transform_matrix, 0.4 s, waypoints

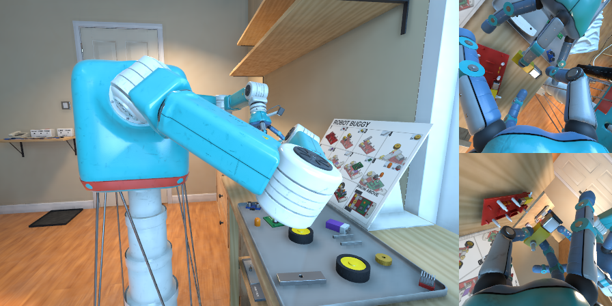R 421 -39 945, 9 91 -41, 10 40 91, 15, tips 0 -13 122, 83 0 119, 0 15 122, -75 0 122. L 393 -8 986, -7 -41 -91, -14 -90 42, 46, tips 0 30 123, 96 0 108, 0 -30 123, -96 0 109. Base. Camera 63 -761 1111, 27 95 -17, 96 -27 -1
right matrix: -0.991 0.103 0.085 0.421 0.120 0.402 0.908 -0.039 0.060 0.910 -0.411 0.945; gripper: 0.015; thumb: 0.000 -0.013 0.122; index: 0.083 0.000 0.119; middle: 0.000 0.015 0.122; ring: -0.075 0.000 0.122
left matrix: 0.987 -0.144 -0.069 0.393 -0.159 -0.896 -0.415 -0.008 -0.003 0.421 -0.907 0.986; gripper: 0.046; thumb: 0.000 0.030 0.123; index: 0.096 0.000 0.108; middle: 0.000 -0.030 0.123; ring: -0.096 0.000 0.109
base: 0.000 0.000 0.000

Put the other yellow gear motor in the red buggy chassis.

right matrix: -0.991 0.104 0.085 0.421 0.120 0.402 0.908 -0.039 0.061 0.910 -0.411 0.945; gripper: 0.000; thumb: 0.000 0.012 0.105; index: 0.085 0.000 0.117; middle: 0.000 -0.019 0.094
left matrix: 0.987 -0.146 -0.069 0.390 -0.161 -0.896 -0.414 -0.024 -0.002 0.420 -0.908 0.949; thumb: 0.000 0.029 0.124; index: 0.096 0.000 0.109
